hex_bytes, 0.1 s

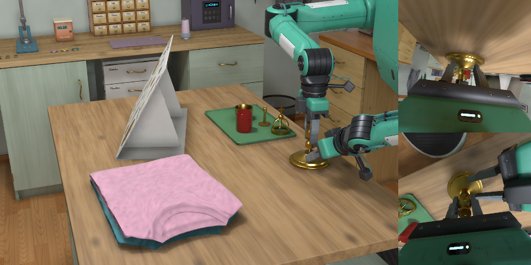R 292 572 1344, 0 100 0, 14 0 -99, 28. L 307 613 1312, -34 61 72, -91 0 -42, 45. Camera 646, -1 38 92, 100 2 0

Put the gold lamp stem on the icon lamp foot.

800800800800800800FFF800800800800800800973
